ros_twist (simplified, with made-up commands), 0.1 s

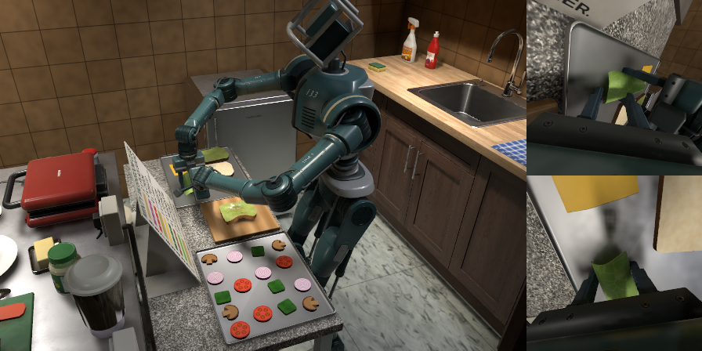R 524 -101 16, 0 0 -100, -99 -15 0, 55. L 514 -38 37, 11 -76 -64, 9 -63 77, 40. Base. Camera 601 1332 915, -21 -83 -52, -97 24 0

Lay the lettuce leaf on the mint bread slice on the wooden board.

right_twist: {linear: {x: 0.000, y: 0.000, z: 0.000}, angular: {x: 0.00, y: 0.00, z: 0.00}}
right_gripper: {position: 0.056}
left_twist: {linear: {x: 0.010, y: -0.052, z: 0.000}, angular: {x: 0.00, y: 0.00, z: 0.00}}
left_gripper: {position: 0.040}
cmd_vel: {linear: {x: 0.000, y: 0.000}, angular: {z: 0.00}}
